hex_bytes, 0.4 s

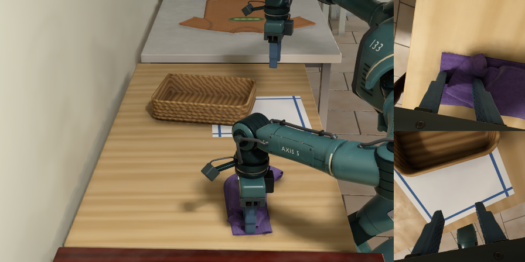R 204 596 1657, 0 100 0, 27 0 96, 46. L 95 742 1095, 0 100 5, -1 -5 100, 38. Base. Camera 758, -1 44 90, 100 2 0

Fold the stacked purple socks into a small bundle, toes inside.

80080080080080080094D7FE834804807800801BC8800800800
